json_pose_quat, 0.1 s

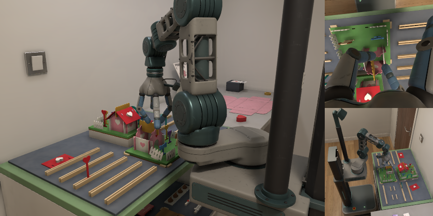R 404 -8 159, 1 2 -100, 77 64 2, 27, tips 0 -23 157, 124 0 139, 0 23 158, -124 0 139. Base. Camera -152 761 470, 54 -80 -27, -83 -56 0
{"arm": {"position": [0.404, -0.008, 0.159], "rotation": [0.002, -0.426, -0.904, -0.011], "gripper": 0.027, "thumb": [0.000, -0.023, 0.157], "index": [0.124, 0.000, 0.139], "middle": [0.000, 0.023, 0.158], "ring": [-0.124, 0.000, 0.139]}, "base": [0.000, 0.000, 0.000]}

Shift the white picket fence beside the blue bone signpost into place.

{"arm": {"position": [0.396, -0.002, 0.153], "rotation": [0.003, -0.555, -0.832, -0.005], "index": [0.124, 0.000, 0.138], "middle": [0.000, 0.023, 0.157], "ring": [-0.124, 0.000, 0.138]}}
